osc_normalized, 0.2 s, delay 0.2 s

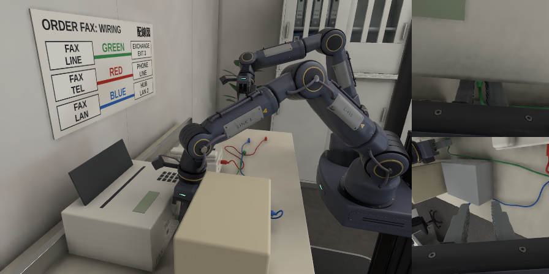R 491 86 247, -1 71 -71, 1 -71 -71, 28. L 575 457 47, 14 0 -99, 2 -100 1, 13. Base. Camera 373 1021 492, 24 -91 -34, -97 -26 2

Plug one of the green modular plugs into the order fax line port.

[0.000, 0.000, 0.000, 0.000, 0.000, 0.000, 0.50, 0.025, 0.001, 0.002, 0.000, 0.000, 0.000, 1.00, 0.000, 0.000, 0.000]
